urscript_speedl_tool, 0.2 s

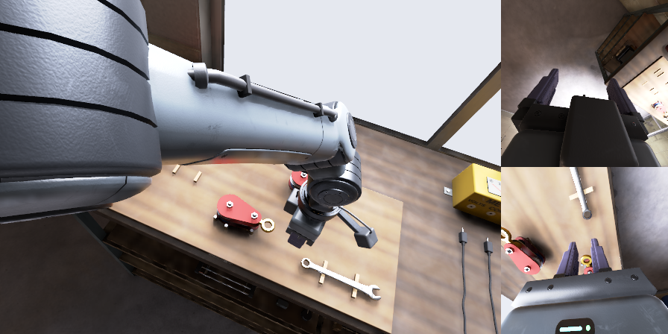R 144 523 213, 0 100 -1, -51 -1 -86, 26. L -654 283 581, 0 100 0, 100 0 5, 94. Camera 632, 7 82 57, 100 -9 0

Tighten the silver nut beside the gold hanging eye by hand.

speedl(in_tool([0.160, 0.002, 0.006, 0.01, -0.02, -0.23]), a=5) # right
rq_move(183) # right
speedl(in_tool([0.000, 0.000, 0.000, 0.00, 0.00, 0.00]), a=5) # left
rq_move(0) # left
